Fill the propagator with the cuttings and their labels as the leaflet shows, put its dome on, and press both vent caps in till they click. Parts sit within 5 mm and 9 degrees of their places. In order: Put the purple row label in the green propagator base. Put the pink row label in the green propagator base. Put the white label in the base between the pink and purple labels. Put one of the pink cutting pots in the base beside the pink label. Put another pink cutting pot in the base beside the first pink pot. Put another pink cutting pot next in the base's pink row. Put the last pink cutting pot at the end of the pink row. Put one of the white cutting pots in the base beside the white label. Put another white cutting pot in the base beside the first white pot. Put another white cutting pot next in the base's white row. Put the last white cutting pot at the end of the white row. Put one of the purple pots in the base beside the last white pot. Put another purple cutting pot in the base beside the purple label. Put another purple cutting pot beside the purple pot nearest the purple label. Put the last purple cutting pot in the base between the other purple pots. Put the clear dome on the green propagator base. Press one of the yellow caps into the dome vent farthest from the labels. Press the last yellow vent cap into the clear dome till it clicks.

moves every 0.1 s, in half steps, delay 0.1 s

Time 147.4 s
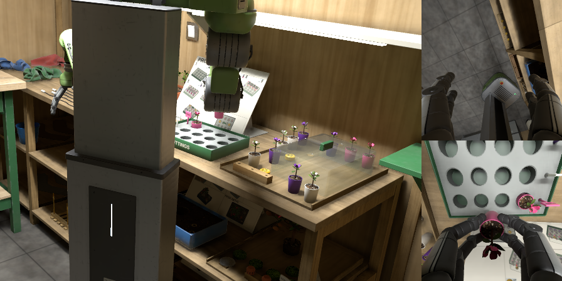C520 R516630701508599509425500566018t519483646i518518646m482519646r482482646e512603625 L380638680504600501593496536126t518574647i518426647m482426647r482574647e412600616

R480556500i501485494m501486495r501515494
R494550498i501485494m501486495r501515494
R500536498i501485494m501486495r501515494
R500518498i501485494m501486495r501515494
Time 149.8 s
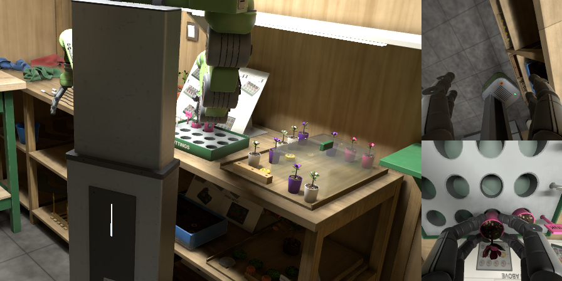C520 R509647702508599509425500566018t519483646i518518646m482519646r482482646e509612623 L380638680504600501593496536126t518574647i518426647m482426647r482574647e412600616

R502510498i502485494m502486495r502515494
R500510496i502485494m502486495r502515494
R500510496i502485494m502486495r502515495
R500510496i502485494m502486495r502515495
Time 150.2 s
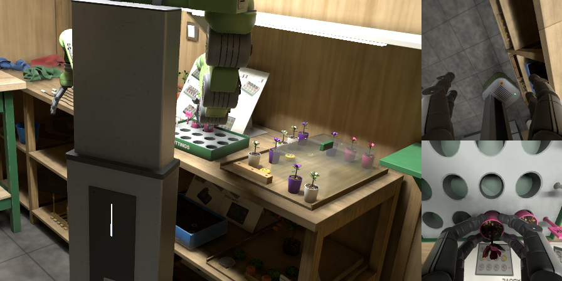C520 R510649702508599509425500566018t519483646i518518646m482519646r482482646e509612623 L380638680504600501593496536126t518574647i518426647m482426647r482574647e412600616

R500510496i502485494m502486495r502515495
R500510498i502485494m502486495r502515494
R502510498i502485494m502486495r502515494
R502498496i502485495m502486495r502515495
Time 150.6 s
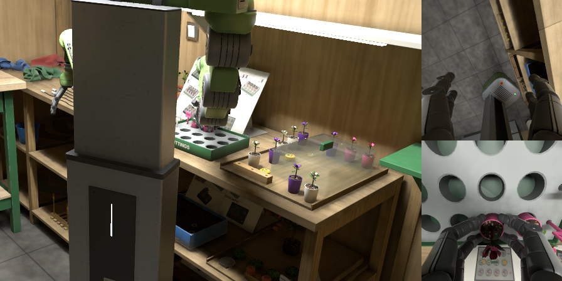C520 R509652702508599509425500566018t519483646i518518646m482519646r482482646e509613622 L380638680504600501593496536126t518574647i518426647m482426647r482574647e412600616

Ri502485495m502486495r502515495
Ri502485495m502486495r502515495
Ri502485494m502486495r502515494
Ri502485494m502486495r502515494
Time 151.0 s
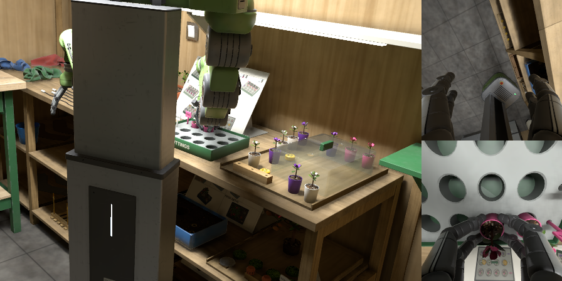C520 R509652702508599509425500566018t519483646i518518646m482519646r482482646e509613622 L380638680504600501593496536126t518574647i518426647m482426647r482574647e412600616

Ri502485494m502486495r502515494
Rt499507497i501489496m501489496r501511496
R500498498500500498500t500503499i500496499m500496499r500504499
R500496498t500499500i500501500m500501500r500499500
Rt500499500m500501500r500499500
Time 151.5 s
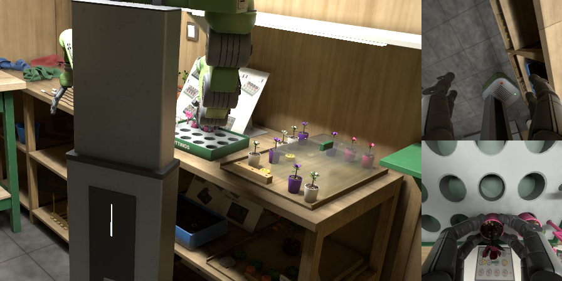C520 R509651702508599509425500566019t519483646i518518646m482519646r482481646e509613622 L380638680504600501593496536126t518574647i518426647m482426647r482574647e412600616

Rt500498500i500502500m500502500r500499500
R502498498t500498500i500502500m500502500r500498500
Rt499494500i500506500m500506500r500495500
Rt499492500i500507500m500507500r500493500
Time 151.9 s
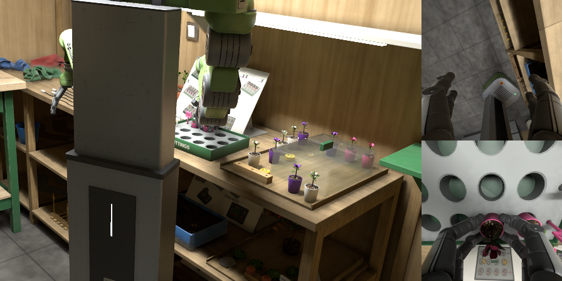C520 R509651702509599509425501566025t519480646i518521646m482522646r482479646e509613622 L380638680504600501593496536126t518574647i518426647m482426647r482574647e412600616

Rt500495500i500505500r500495500
R500490498t500498500i500502500r500498500
R502476498
R502458498
